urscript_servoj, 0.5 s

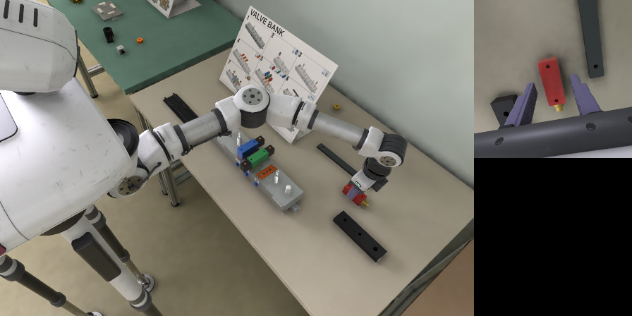R joints 1 95 98 62 85 92 -155, 793 -320 44, 0 12 -99, 100 3 1, 48. Torso joints 642. Base. Camera 180 -537 937, 36 48 -80, 80 -60 0
servoj([0.0255, 1.6609, 1.7113, 1.0845, 1.4826, 1.5995, -2.7006])
rq_move(143)
set_torso([0.642])
set_base([0.000, 0.000, 0.0000])

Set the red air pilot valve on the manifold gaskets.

servoj([0.0208, 1.6464, 1.7210, 1.0908, 1.4914, 1.5846, -2.7032])
rq_move(235)
set_base([0.000, 0.000, 0.0001])
